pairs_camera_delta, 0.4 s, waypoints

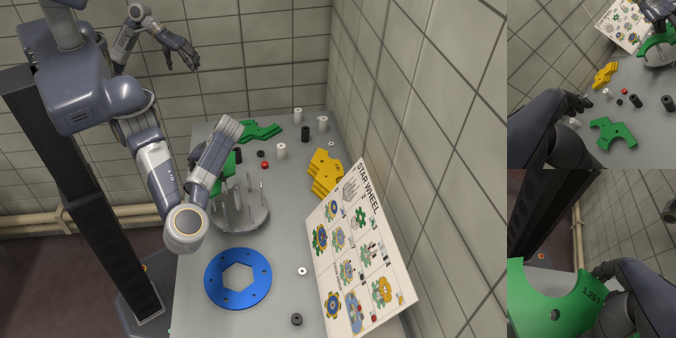R -143 14 1167, 14 65 75, -88 -26 39, 92, tips 15 -8 124, 24 100 125, 5 99 126, -10 43 56, -19 36 59. L -267 -377 1376, 25 77 59, -83 -14 54, 96, tips 15 12 123, 21 -106 124, 4 -106 125, -13 -107 122, -28 -104 102. Base. Camera 974, -7 -72 -69

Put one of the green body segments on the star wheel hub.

R: position x=+3 y=+31 z=+29 grip=-15 thumb thumb_x=+2 thumb_y=+46 thumb_z=+0 index index_x=-2 index_y=-24 index_z=+2 middle middle_x=+0 middle_y=-23 middle_z=-1 ring ring_x=+0 ring_y=+0 ring_z=+0 little little_x=+1 little_y=+1 little_z=+0 | L: position x=+0 y=+0 z=+0 | base forward=+0 left=+0 turn_left=+0.0
